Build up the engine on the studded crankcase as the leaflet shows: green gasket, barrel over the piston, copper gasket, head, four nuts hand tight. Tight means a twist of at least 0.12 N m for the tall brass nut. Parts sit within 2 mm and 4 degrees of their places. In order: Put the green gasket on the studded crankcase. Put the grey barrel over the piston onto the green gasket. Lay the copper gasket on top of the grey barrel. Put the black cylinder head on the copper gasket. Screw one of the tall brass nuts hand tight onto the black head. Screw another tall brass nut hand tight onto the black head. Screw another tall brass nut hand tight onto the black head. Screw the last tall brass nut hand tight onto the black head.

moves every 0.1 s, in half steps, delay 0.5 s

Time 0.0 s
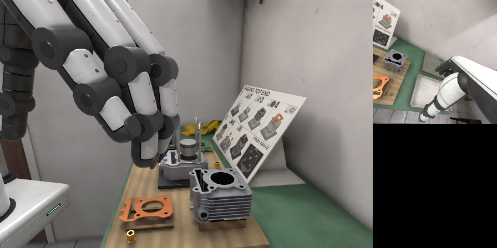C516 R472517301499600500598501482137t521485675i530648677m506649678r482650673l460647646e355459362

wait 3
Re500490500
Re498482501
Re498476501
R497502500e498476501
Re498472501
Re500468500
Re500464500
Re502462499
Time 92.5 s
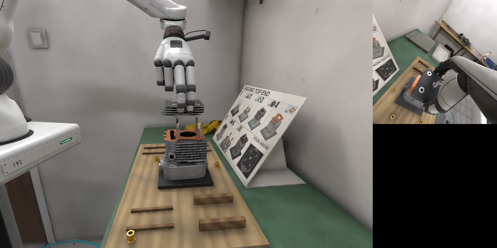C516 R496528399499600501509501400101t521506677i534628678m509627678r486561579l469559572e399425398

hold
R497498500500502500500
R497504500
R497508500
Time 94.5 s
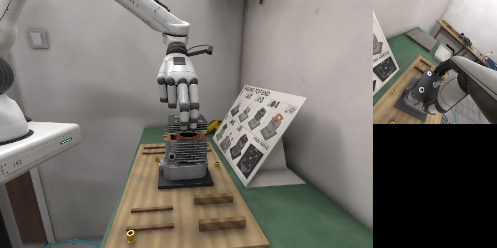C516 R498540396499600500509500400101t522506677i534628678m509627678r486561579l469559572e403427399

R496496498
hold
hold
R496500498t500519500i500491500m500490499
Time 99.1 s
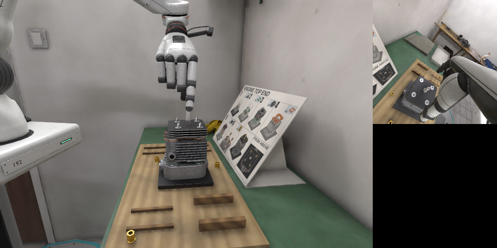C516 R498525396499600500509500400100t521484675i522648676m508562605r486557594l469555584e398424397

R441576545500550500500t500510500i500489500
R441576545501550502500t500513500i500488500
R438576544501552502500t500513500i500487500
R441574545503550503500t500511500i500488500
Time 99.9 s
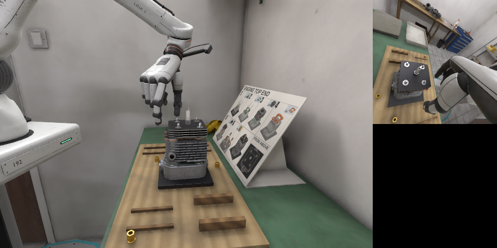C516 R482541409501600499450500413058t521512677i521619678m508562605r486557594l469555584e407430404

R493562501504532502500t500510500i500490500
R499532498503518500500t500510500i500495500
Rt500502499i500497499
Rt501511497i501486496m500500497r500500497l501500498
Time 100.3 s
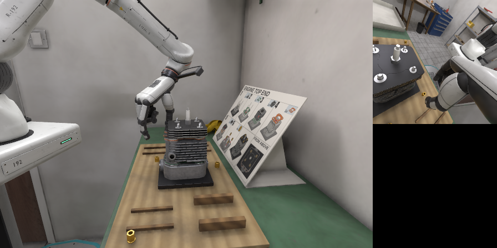C516 R471559418500600498421499438037t521525677i522604678m508562605r486557594l469555584e414436408

Rt500503500i499498500m500500501r500500501l501500500
R497500500t500501501m500500501r500500501
Rt499499502
R497506500t500508498i501491498m500501498r500500498l500500499
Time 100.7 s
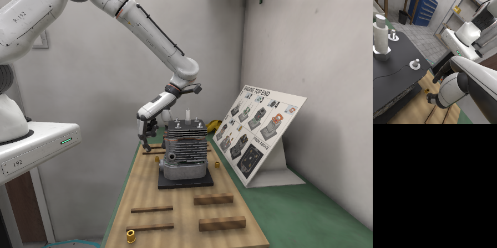C516 R470570419499600499411499455020t521537676i522594678m508562605r486557594l469555584e422443409

R499522498502498499500t500501500i500501500m500501500r500500499l500500501
R499534498t500499500m500500501r500500501l500500501
R499534498m500500502r500500501
R499528498
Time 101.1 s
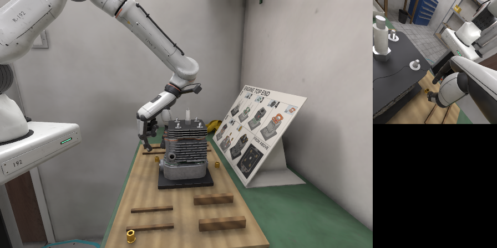C516 R470570419499600499411499455017t521539677i522592678m509561605r486557594l470555584e422443409

R499524498
R496518498
hold
R499498498
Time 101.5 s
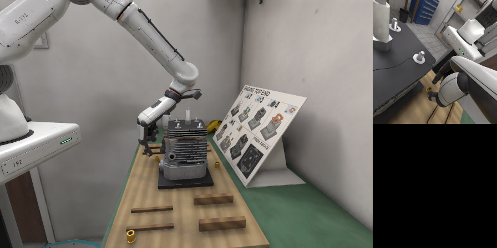C516 R470576419499600500411499454015t521541676i522592678m509562606r486557594l470555585e424445410

hold
hold
Rt500504500i500496500
Rt500505500
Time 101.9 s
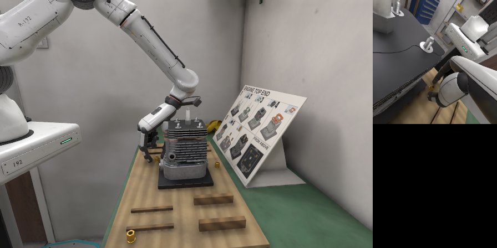C516 R470580419500600500411499454016t521540676i522592678m509562606r486557594l470555585e426447410

Ri500496500
Rt500504500i500495500
Rt500503500
Rt500503500i500495500
Rt500504500i501495500
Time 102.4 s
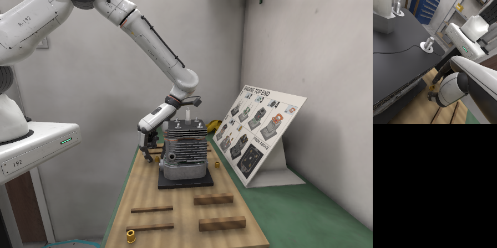C516 R470580419500600500411500454013t521542676i522591678m509562606r486557594l470555585e426447410

Ri501495500
Rt500504500i501495500
Rt500503499i500496499m500500499l500500499
Rt501508497i501491496m500500496r500501496l501501497
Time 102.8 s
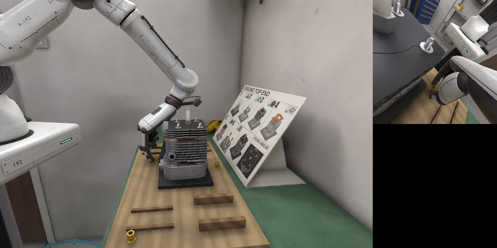C516 R470580419500600500411500454006t521547676i522585678m509562606r486557594l470555585e426447410

Rt501514495i502486494m500499495r500500496l501501496
Rm500500495r500500496l501501496
Rt501514496m500500495r500500496l501501496
R497490500m500500496r500500496
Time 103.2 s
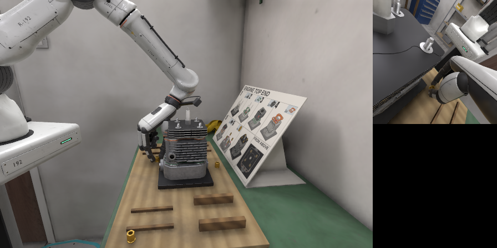C516 R470580419500600500411500454001t522549677i523582679m509562606r486557594l470555585e426447410

R499472498m500500496r500501496l500501497
R497456497m500500496r500501496l500501497
R497450497
R499458498m500500496r499501496l500501497
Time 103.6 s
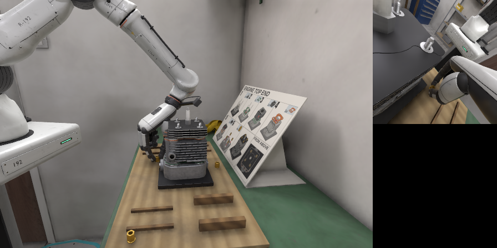C516 R470580419500600500411500454000t521550676i523580677m509562600r486557589l470557580e426447410

R499478498m500500496r499501496l500501497
hold
Rt502514496m500501497r500502498l500501498
hold
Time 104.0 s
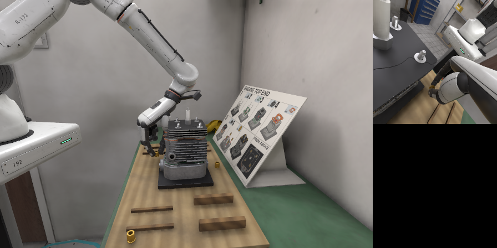C516 R470574419500600500411500454000t521550676i523580677m509562595r486558584l470558576e424444409

hold
R497472500500488500500
R497442500500476500500
R499416498500466500500
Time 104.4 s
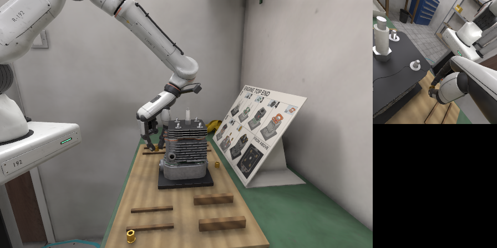C516 R470570419500600500411500454000t521550676i523580677m509563591r486560580l469560573e421442408

R497402497500456500500
R500396497500452500500
R508396491497446500500
R528412474497436500500
R550430457497426500500
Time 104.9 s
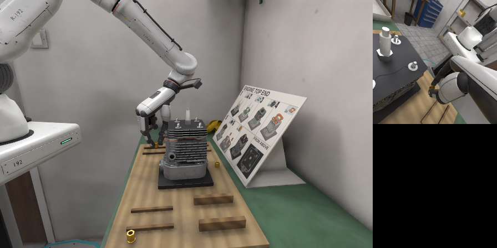C516 R470564419500600500415500447000t522550676i523580677m509564590r486560580l469560572e418439408

R569456445497424500500
R574476442496428498500
R562494450496440498500
R541504465497456497500
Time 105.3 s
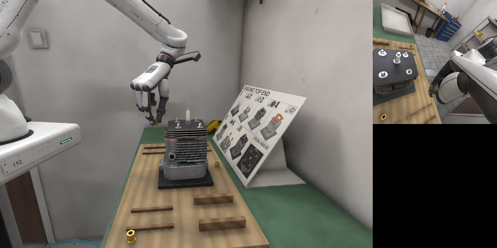C516 R471542418500600501440501420000t522550676i523580677m509564590r486560580l469560572e405429406

R519506482499476496500
R505498493499492496500
hold
R499498498
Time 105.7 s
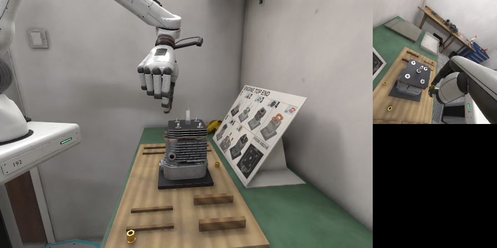C516 R486532406499600501496501400000t522550676i523580677m509564590r486560580l469560572e397424400

hold
hold
hold
R497500497
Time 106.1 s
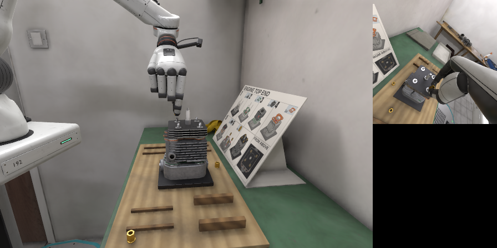C516 R490533403499600500512500401000t522550676i523580677m509564590r486560580l469560572e396424399

hold
hold
hold
R499506498
R499512498
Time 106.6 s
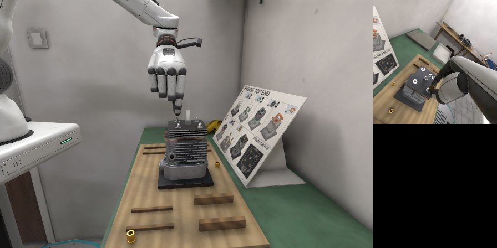C516 R491533403500600500512500401000t522550676i523580677m509564590r486560580l469560572e396424399

R497514500
R497510500500500500500
R499508498
R499508498
hold
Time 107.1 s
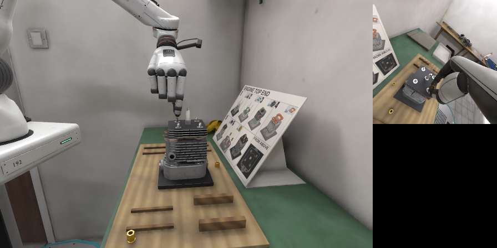C516 R491535403500600500512500401000t522550676i523580677m509564590r486560580l469560572e397424399

hold
R499500498
hold
R499500498500502500500
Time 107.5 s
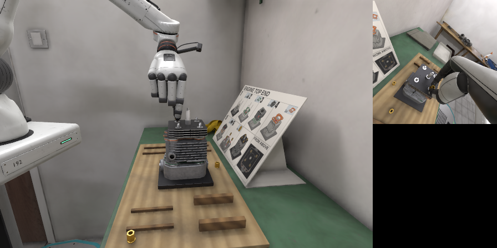C516 R491537403500600500512500401000t522550676i523580677m509564590r486560580l469560572e397424400

R497500497500512500500
R497500497500526500500
R497500497500556500500
R497500497500584500500
R499500498501596502500
R499500498501598502500
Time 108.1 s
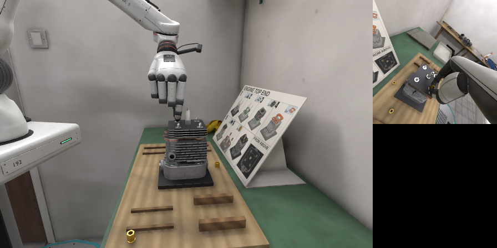C516 R491537403500600500511500401000t521551676i523580678m509564590r486560580l469560572e398425400

R497502497501598502500
R497502497501596502500
R497500497501598502500
R497500497503598500500
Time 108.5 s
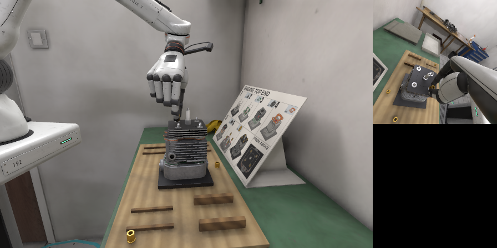C516 R490537403501600499463500407000t521550676i523580677m509564590r486560580l469560572e411432403

R497500497503594500500
R497500497503588500500t504514495i502488496m500500499r499501499
R499500496503556500500
R497500497504520499500
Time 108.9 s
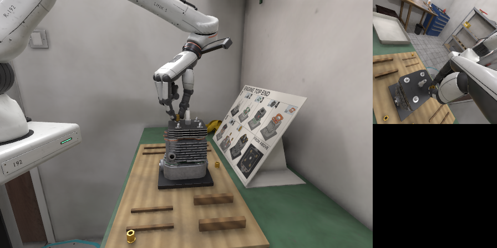C516 R490537404500600499415499447000t521550676i523580677m509564590r486560580l469560572e421439401

R497500497
hold
Rt502511497i501491497
R497500497502498499500t501503499i501497499
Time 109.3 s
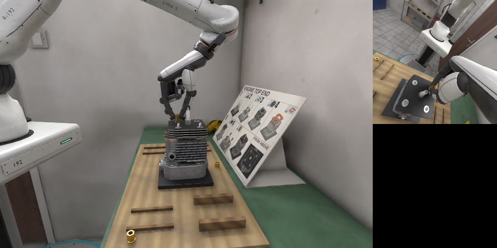C516 R490537404499600498402499520000t521551676i523580677m509564589r486561579l469560572e426443392

R497500497502494499500t500499500i500501500
R497500497500484500500t500499500i500501500
R497500497500468500500t500498500i499502500
R497498497500436500500t500498500i499502500
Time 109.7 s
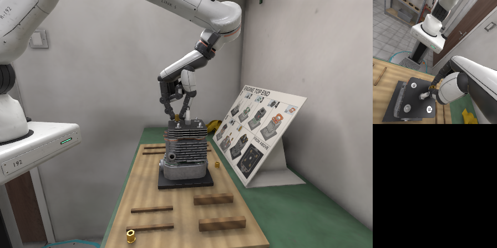C516 R490537404499600500403499524000t521551676i523580677m509564589r485561579l469560572e426443391

R499496498499406498500t501497500i500502500
R498494501499392498500
R497496500497388500500t501500500
R499496498496388498500t500501500i500501500m500500501r500500501l500500501
